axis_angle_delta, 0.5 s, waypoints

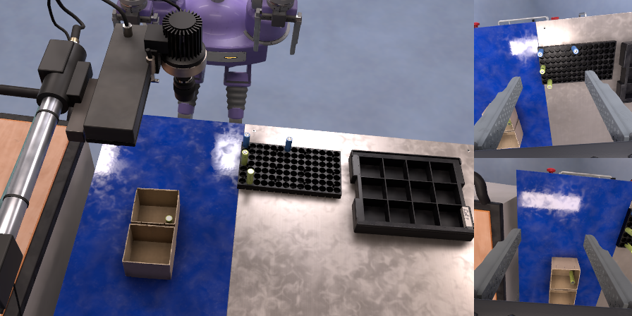R 429 -149 344, 0 0 -100, 0 100 0, 80. L 414 193 373, 0 0 -100, 0 100 0, 80. Camera 1546 143 1368, -61 -1 -79, -8 100 5

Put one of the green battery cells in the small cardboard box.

left position: 0.4 -0.5 -2.9; rotation: -0.07 -0.98 -0.16 3.1; gripper: 3.8
